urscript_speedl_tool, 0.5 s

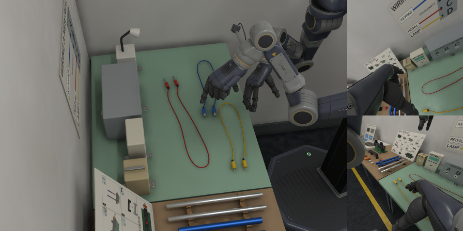R 309 1167 1024, 28 87 -42, -83 0 -56, 96, tips 15 -12 123, 21 106 124, 4 106 125, -13 107 122, -28 104 102. L 124 987 897, 0 100 0, 92 0 39, 72, tips 15 12 123, 16 -105 124, 6 -44 74, -10 -40 66, -21 -39 60. Base. Camera 1306, -1 77 64, 100 2 0

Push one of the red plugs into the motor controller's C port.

speedl(in_tool([-0.002, 0.001, 0.000, 0.00, 0.00, 0.00]), a=5) # right
rq_move(0) # right
set_thumb([0.000, 0.000, 0.000]) # right
set_index([0.000, 0.000, 0.000]) # right
set_middle([0.000, 0.000, 0.000]) # right
set_ring([0.000, 0.000, 0.000]) # right
set_little([0.000, 0.000, 0.000]) # right
speedl(in_tool([0.002, -0.002, 0.001, 0.00, 0.00, 0.00]), a=5) # left
rq_move(64) # left
set_thumb([0.000, 0.000, 0.000]) # left
set_index([0.000, 0.000, 0.000]) # left
set_middle([0.000, 0.000, 0.000]) # left
set_ring([0.000, 0.000, 0.000]) # left
set_little([0.000, 0.000, 0.000]) # left
set_base([0.033, -0.135, -0.186])
